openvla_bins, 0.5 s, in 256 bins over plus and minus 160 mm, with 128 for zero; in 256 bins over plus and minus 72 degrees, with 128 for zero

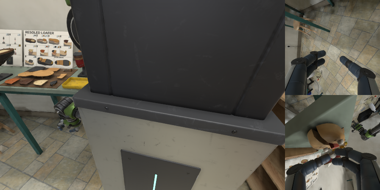R 92 -90 867, -89 27 37, -30 25 -92, 5, tips 0 -13 130, 12 13 131, -12 5 129. L -471 212 838, -61 54 58, 79 49 37, 36, tips 0 27 145, 12 -25 146, -12 -26 146. Base. Camera 1265, 2 -83 -56

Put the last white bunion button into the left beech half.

128 134 132 128 128 128 0 128 128 128 128 128 128 128 128 128 128 134 132 128 128 128 72 128 128 128 128 128 128 128 128 128 128 128 128
